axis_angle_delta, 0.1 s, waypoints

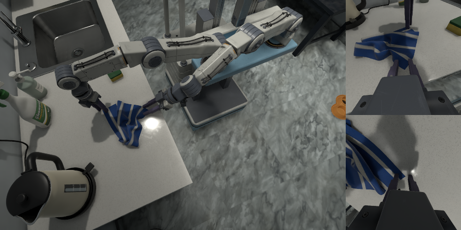R 305 -771 923, 4 5 -100, -61 -79 -6, 26. L 391 -589 925, -21 -79 -58, -97 26 0, 26. Camera 754 -575 1630, -38 11 -92, 39 92 -5

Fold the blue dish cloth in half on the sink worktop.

right position: 0.0 0.0 -0.3; gripper: 2.6
left position: 0.0 0.0 -0.4; rotation: 0.64 -0.03 0.77 0.6
